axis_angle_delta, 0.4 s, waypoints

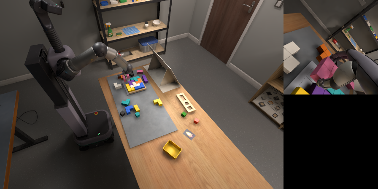R 475 -29 910, 0 0 -100, -6 100 0, 54, tips 12 6 105, 20 73 105, 5 73 105, -8 36 47. Base. Camera 334 -1023 1820, 18 62 -76, 95 -30 -1

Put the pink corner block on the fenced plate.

position: 0.2 -0.1 -0.5; rotation: -0.30 -0.92 -0.24 0.3; gripper: 3.9; thumb: 0.1 2.9 -0.5; index: -0.1 -1.4 -0.1; middle: 0.0 -1.6 -0.3; ring: 0.0 -0.1 0.1
base: 0.0 0.0 0.0
